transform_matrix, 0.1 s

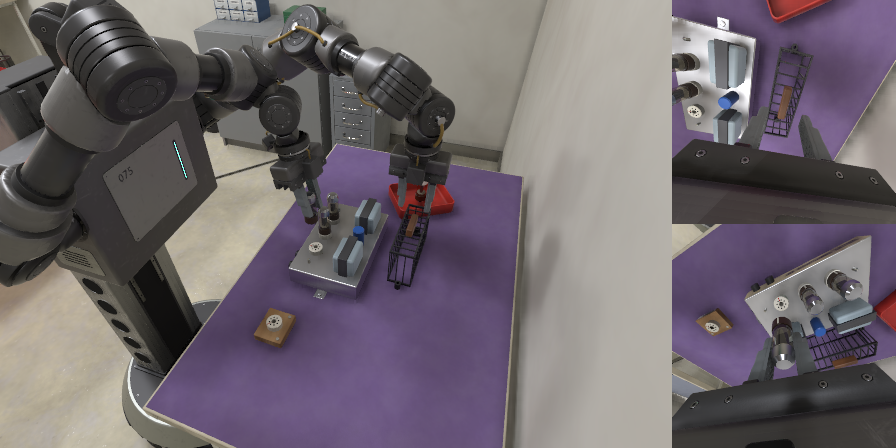R 447 73 179, 23 -5 -97, 22 97 0, 25. L 645 159 171, 0 0 -100, 100 -3 0, 44. Camera 722 -500 700, -27 69 -67, 94 34 -3
right matrix: -0.946 0.224 0.234 0.447 0.217 0.975 -0.053 0.073 -0.240 0.000 -0.971 0.179; gripper: 0.025
left matrix: 0.028 1.000 -0.002 0.645 1.000 -0.028 -0.004 0.159 -0.004 -0.002 -1.000 0.171; gripper: 0.044

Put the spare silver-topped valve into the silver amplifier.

right matrix: -0.952 0.185 0.243 0.448 0.180 0.983 -0.043 0.073 -0.247 0.003 -0.969 0.166; gripper: 0.000
left matrix: 0.028 1.000 -0.002 0.644 1.000 -0.028 -0.004 0.159 -0.004 -0.002 -1.000 0.171
